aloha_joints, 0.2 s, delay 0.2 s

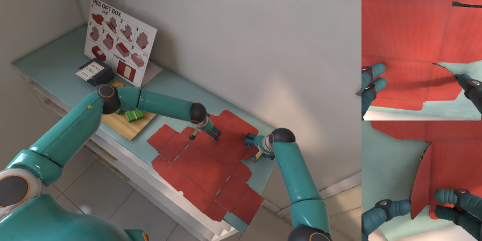R joints 100 47 -79 61 90 -62 -51, 699 -162 868, 30 16 -94, 2 98 17, 28, tips 0 -22 127, 12 23 130, -12 23 131. L joints 103 39 -87 74 73 -58 -28, 666 56 840, 42 -9 -90, 7 100 -7, 100, tips 0 59 145, 12 -58 146, -12 -58 147. Torso joints 430. Base. Camera 158 -110 1645, 49 29 -82, 59 -80 7
[1.804, 0.677, -1.526, 1.283, 1.271, -1.017, -0.493, 0.79, 0.000, 0.059, 0.145, 0.012, -0.058, 0.146, -0.012, -0.058, 0.147, 1.751, 0.816, -1.384, 1.062, 1.577, -1.089, -0.892, 0.22, 0.000, -0.022, 0.127, 0.012, 0.023, 0.130, -0.012, 0.023, 0.131, 0.430, 0.000, 0.000, 0.000]

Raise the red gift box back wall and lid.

[1.801, 0.658, -1.539, 1.268, 1.263, -1.024, -0.489, 0.79, 0.000, 0.059, 0.146, 0.012, -0.059, 0.148, -0.012, -0.058, 0.147, 1.734, 0.816, -1.355, 1.017, 1.628, -1.117, -0.966, 0.19, 0.000, -0.019, 0.128, 0.012, 0.023, 0.131, -0.012, 0.023, 0.131, 0.429, 0.000, 0.000, 0.001]
